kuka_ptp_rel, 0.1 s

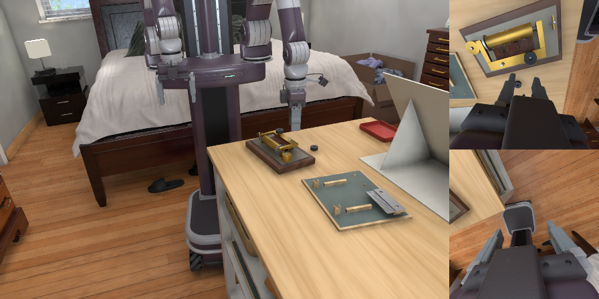R joints -15 3 27 119 0 31 15, 336 -113 184, 0 0 -100, 0 -100 0, 94. L joints 11 24 34 96 0 26 -106, 421 260 95, 0 0 -100, -100 9 0, 37. Torso joints 702. Base. Camera 1370 23 505, -89 0 -45, 4 100 -7

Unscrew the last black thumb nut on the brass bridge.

L: PTP_REL {A1 -0.76, A2 -0.69, A3 0.01, A4 0.57, A5 -0.08, A6 0.10, A7 -7.52}
